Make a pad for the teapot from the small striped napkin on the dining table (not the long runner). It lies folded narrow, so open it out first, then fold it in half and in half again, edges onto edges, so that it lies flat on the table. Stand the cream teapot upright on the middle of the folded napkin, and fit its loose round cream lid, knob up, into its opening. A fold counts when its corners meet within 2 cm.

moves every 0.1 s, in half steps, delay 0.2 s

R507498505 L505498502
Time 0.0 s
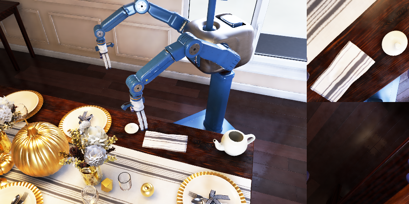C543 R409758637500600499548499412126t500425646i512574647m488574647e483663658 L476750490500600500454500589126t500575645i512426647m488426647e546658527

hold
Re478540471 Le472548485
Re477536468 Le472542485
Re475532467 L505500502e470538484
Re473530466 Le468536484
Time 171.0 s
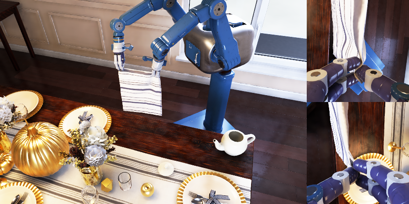C543 R450714556502594466474468409000t500492646i512502647m488503647e521639620 L501714541492592538527466590000t500507646i512495648m488495648e576627558

hold
hold
hold
hold
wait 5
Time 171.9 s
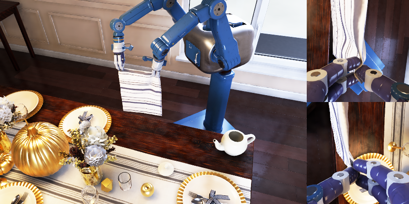C543 R450714556502594466474468409000t500492646i512502647m488503647e521639620 L501714541492592538527466590000t500507646i512495648m488495648e576627558

hold
hold
hold
hold
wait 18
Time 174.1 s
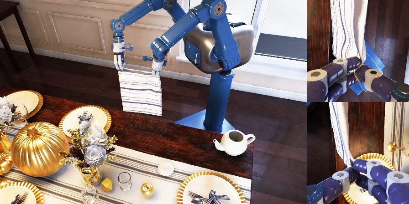C543 R450714556502594466474468409000t500492646i512502647m488503647e521639620 L501714541492592538527466590000t500507646i512495648m488495648e576627558

hold
hold
hold
hold
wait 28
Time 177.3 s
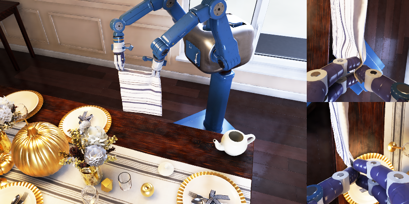C543 R450714556502594466474468409000t500492646i512502647m488503647e521639620 L501714541492592538527466590000t500506646i512495648m488495648e576627558

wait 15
R503502488 L500502489
R500508476 L496508474
R498514469 L494512469
R498516469498498499500 L495516472
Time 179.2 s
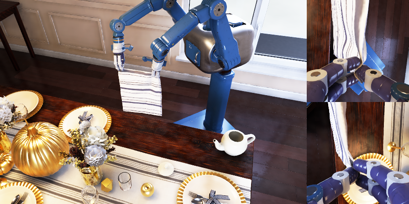C543 R450715553502594466474468409000t500492646i512502647m488503647e520641618 L500715539492592538527466590000t500506646i512495648m488495648e575627555

R501518478 L498516479
R503518488496500500500 L499518487497500501500
R503522484493500501500 L498522484
R500526476490500502500 L498526475497500501500
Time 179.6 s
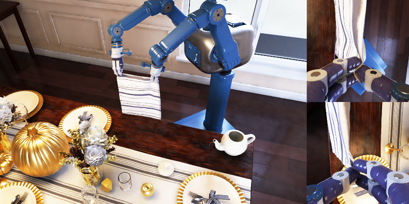C543 R448719548502594465474467409000t500492646i512502647m488503647e517644615 L499719533492592538527466590000t500506646i512495648m488495648e573629548

R497530468488500501500 L495528467495500502500
R496530463486500502500 L492530464
R497532466485500504500 L494530464495498502500
R499534467485500504500 L494534464493498501500
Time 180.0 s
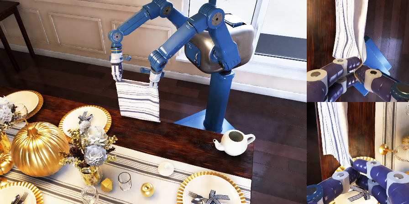C543 R446725541501591458475460412000t500492646i512502647m488503647e514648612 L497725527491593536527468591000t500506646i512495648m488495648e570631542

R499540462485500504500 L494538460491500500500
R497546457484502506500 L492544455489500500500
R495552452482502507500 L490550454488500497500
R497552453482500507500 L490550454488500497500
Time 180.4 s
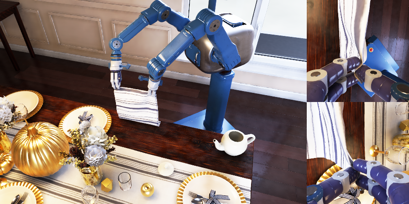C543 R444735531497585448476448418000t500492646i512502647m488503647e512654608 L494735516491595529526474593000t500506646i512495648m488495648e566635534

R497552457484500506500 L490550454487500499500
R497550457484500506500 L492548455487500499500
R499548458483502508500 L492548455489498500500
R499550458483502508500 L492550455489498500500
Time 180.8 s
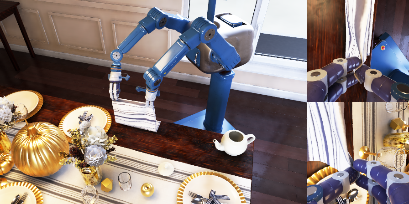C543 R441745522493579440477440423000t500492646i512502647m488503647e508663604 L492745507493597523526480594000t500506646i512495648m488495648e560642528

R500552456483502508500 L492550453487500499500
R502550457483502508500 L492548455487500499500
R503550460484502511500 L492548455488500497500
R502544466486502511500 L493544457490500498500
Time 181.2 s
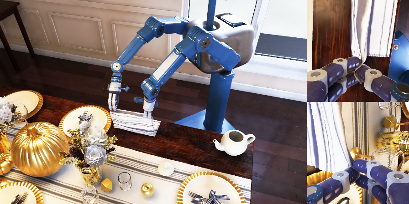C543 R438758510487571431480430432000t500492646i512502647m488503647e504675600 L489757496494599515526487596000t500506646i512495648m488495648e555650522

R505536474487502510500 L495536467492500499500
R510520487 L498522479494500499500
R513506501495500502500 L501508492
hold
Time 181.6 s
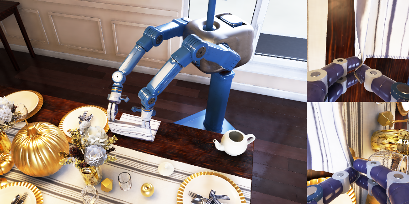C543 R437766503483566427483425436000t500492646i512502647m488503647e502686598 L487765489496599510526492596000t500506646i512495648m488495648e551658518

R517494512497500501500 L505496502497498501500
hold
hold
hold
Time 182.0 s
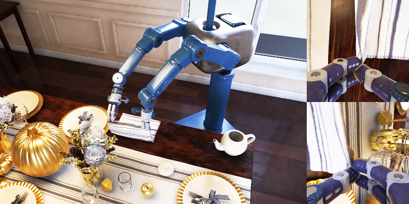C543 R436766503482565426483424437000t500492646i512502647m488503647e502687598 L487765489495600509525493597000t500506646i512495648m488495648e551658518

hold
hold
R515494511
R515494511
hold
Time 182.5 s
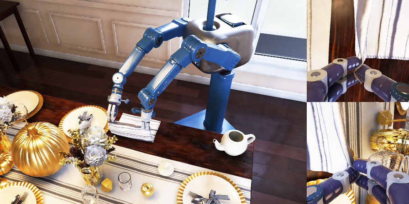C543 R436765503482565426483424437000t500492646i512502647m488503647e502687598 L487765489495600509525493597000t500506646i512495648m488495648e551657518

hold
hold
hold
hold
hold
hold
Lt500485493
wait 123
R520502529509498495500 L509508519
R525512548516498489500 L515516540500502500500
R525516557518498488500 L518520549
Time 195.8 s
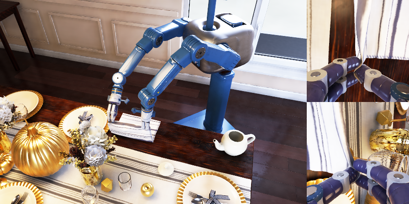C543 R436766503482566427483425436000t500492646i512502647m488503647e502686598 L487765489495599509525493597000t500506646i512495648m488495648e551657519

R526520555519496487500 L517522551
R526522555522496486500 L515528550
R527528553524496485500 L516532548500502500500
R525530553526498485500 L518536549
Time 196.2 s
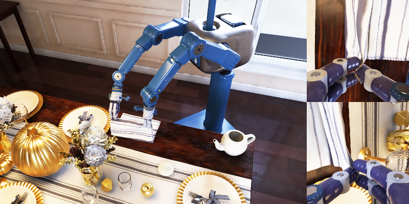C543 R440771515491579439477439425000t500492646i512502647m488503647e501683600 L490771500495600508526493596000t500506646i512495648m488495648e549655525

R524532554526498485500 L517536551498502499500
R525532553525498487500 L518536549498504499500
R526534551525498489500 L517534547
R528538550526498490500 L516534544500502500500
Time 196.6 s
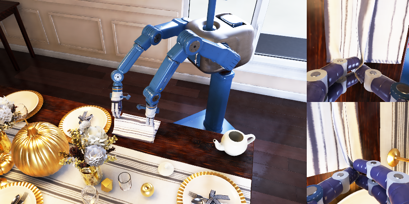C543 R442779526500589455472456414000t500492646i512502647m488503647e499685601 L493779510496600507528494596000t500506646i512495648m488495648e545656532

R530540550526500492500 L514534543
R532540551524500491500 L513532541499502502500
R533538549523498493500 L513530541497502501500
R529530543520500494500 L512524538498502499500
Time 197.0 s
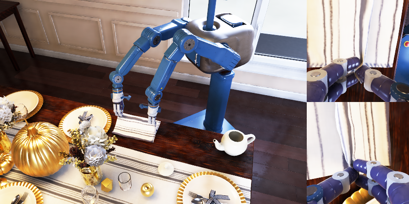C543 R444786534504595469470472409000t500492646i512502647m488503647e498689601 L495786518497600506529495596000t500506646i512495648m488495648e540659538

R531528540518500495500 L511520535
R527524538515500496500 L510518531500502500500
R526520535515500496500 L511514529
R525514528 L508508521
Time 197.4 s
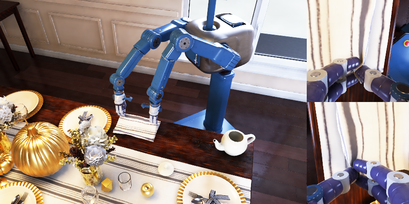C543 R447792541507598483469485406000t500492646i512502647m488503647e498691600 L497792525498600504530497595000t500506646i512495648m488495648e537662545

hold
hold
hold
hold
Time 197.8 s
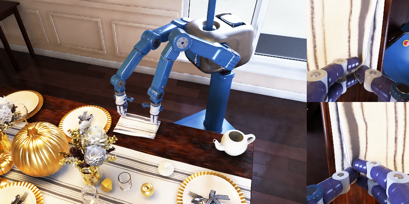C543 R448793543507599486469489406000t500492646i512502647m488503647e498692600 L498793527498600504530497595000t500506646i512495648m488495648e536663547

hold
hold
hold
hold
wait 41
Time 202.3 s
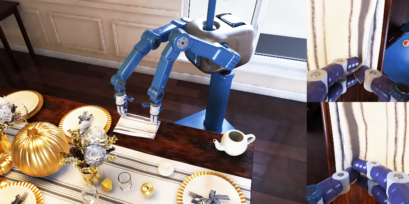C543 R448793543507599486469489406000t500492646i512502647m488503647e498692600 L498793527498600504530497595000t500506646i512495648m488495648e536663547

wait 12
R519512511506498496500 L504506506500500500500
R521522512511498496500 L503514503498500499500
R520526513510500498500 L501518503496500498500
R521522516506500501500 L503518503
R523514517 L505510504
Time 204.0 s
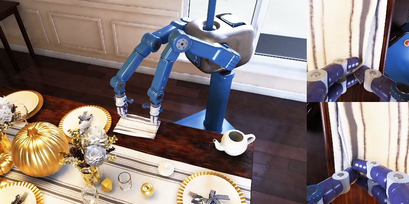C543 R448797543508599491469494405000t500492646i512502647m488503647e498698600 L498797526499600502530498595000t500506646i512495648m488495648e535665547

R523506517
hold
hold
hold
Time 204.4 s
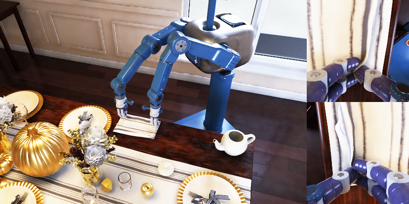C543 R448797542506599491469494405000t500492646i512502647m488503647e498699599 L498798526499600502530498595000t500506646i512495648m488495648e534666546

hold
hold
R524506519
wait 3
R524506519
hold
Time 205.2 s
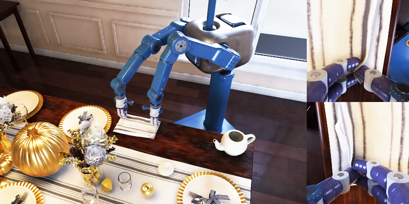C543 R448798542506599491469494405000t500492646i512502647m488503647e498699599 L498798526499600502530498595000t500506646i512495648m488495648e535666546

hold
hold
hold
hold
hold
R524506519
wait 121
R524506515501500498500 L502498501
R521506512498500499500 L500498496
R521506507 L499498493
R521506507498500499500 L499498493
hold
